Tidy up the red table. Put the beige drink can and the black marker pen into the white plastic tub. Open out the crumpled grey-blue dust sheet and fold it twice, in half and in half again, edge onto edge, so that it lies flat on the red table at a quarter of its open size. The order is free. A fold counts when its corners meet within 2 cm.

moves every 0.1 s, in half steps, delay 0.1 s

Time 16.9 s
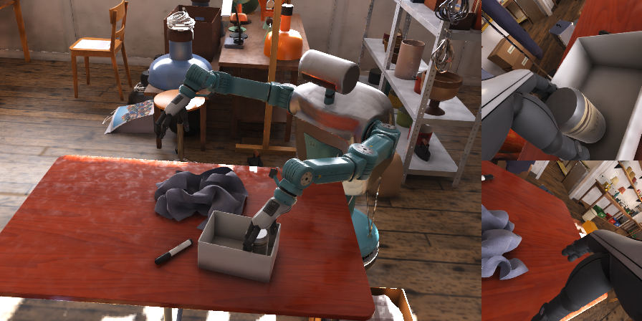C531 R446689611493600494427491432096t515488623i521606624m504606625e482674695 L522711494497600510570495571088t515502625i521394624m504404625e598675547

L501434504488502504500i500502501
L501412508485504505500i500503501
L500412526485506505500i500505501
L499432559487508504500i500505501e556466483
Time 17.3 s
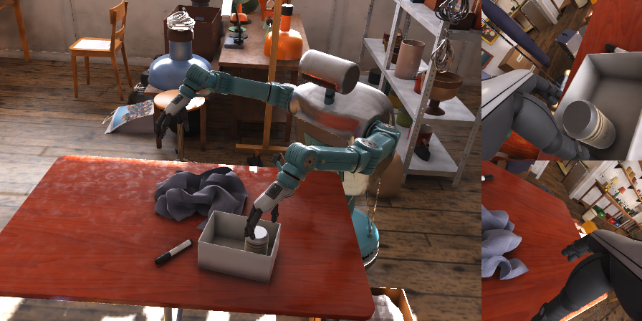C531 R446689611493600494427491432096t515488623i521606624m504606625e482674695 L522696495495600501571503570086t515502625i521397625m504404625e601670547

L502458573488508504500i500504500
L503476566492508501500i500504500
L500486547496506501500
L500494522
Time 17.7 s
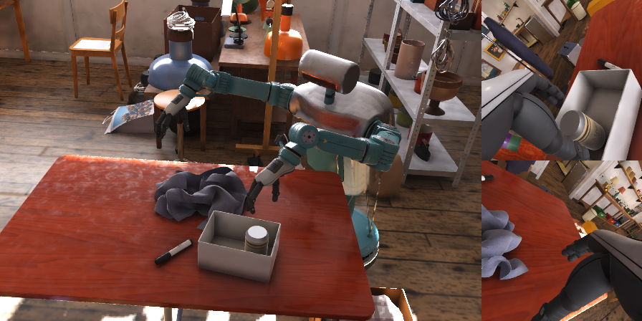C531 R446689611493600494427491432096t515488623i521606624m504606625e482673695 L522687508492599493575510565083t515502625i521404626m504404625e611664544

hold
hold
hold
L500500500
L496500511t500496500i500504500m500505500
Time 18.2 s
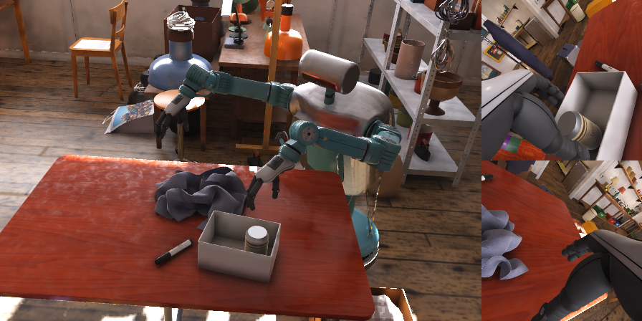C531 R446689611493600494427491432096t515488623i521606624m504606625e482673695 L522687509492599494575510565083t515502625i521404626m504404625e612664544

L490502536t500490500i500510500m500511500
L482502564502498498500t500489500i500511500m500512500
L476504587501496496500t500490500i500511500m500512500
L470506602503496495500t500490500i500511500m500512500
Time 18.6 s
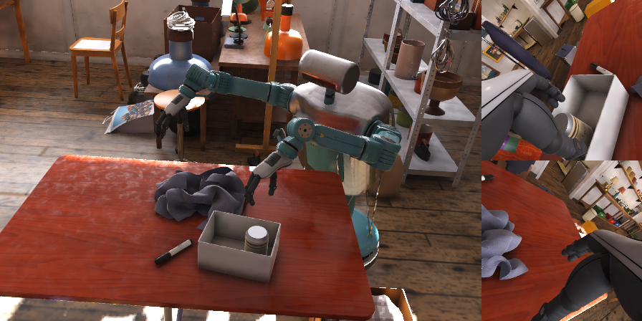C531 R446689611493600494427491432096t515488623i521606624m504606625e482673695 L520687516493600494575509566066t515494625i521413626m504414625e612663544

L469506608503496495500t500490500i500511500m500512500e467482522
L471506608504496497500t500491500i500511500m500507500e465480524
L471506608504496497500t500491500i500506500m500505500e462480528
L471506606503496495500t500500499m500501500e455484534
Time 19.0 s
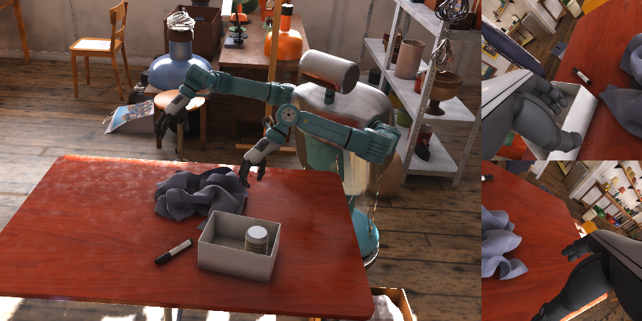C531 R446689611493600494427491432096t515488623i521606624m504606625e482674695 L515688539496600496573506568040t515482625i521427626m504427625e605660548

L469504606503496495500t501495499i500506499m500504500e448484541
L469508608506496497500t500497500i500501500m500502500e450486543
L471512606506496497500t500495499i500504499
L475518605504494497500t500500501i500498500
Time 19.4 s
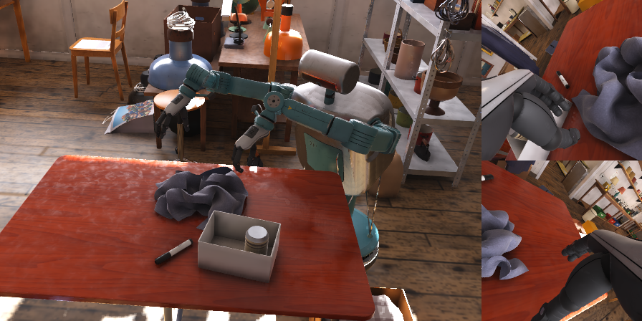C531 R446689611493600494427491432096t515488623i521606624m504606625e482674695 L508690562498600498571502570030t515477624i521432625m504431625e595657556

L477526605502492498500t500500501
L480538603502490500500
L484546598500488500500t500499500e452504554
L488546587500488500500
